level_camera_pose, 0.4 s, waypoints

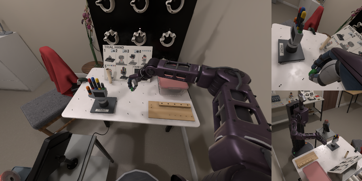R -20 423 429, -14 98 -13, -66 0 75, 9, tips 13 28 105, 19 51 105, 5 50 106, -9 35 48, -18 35 44. Base. Head -14 46. Camera 616, 0 72 70, 100 0 0
R495606357486598487434500575009t500500500i500500500m500500500r500500500l500500500 B500500500 E500500

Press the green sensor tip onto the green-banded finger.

R464592359482598496479500598000t500508497i500497499m500494497l501500501
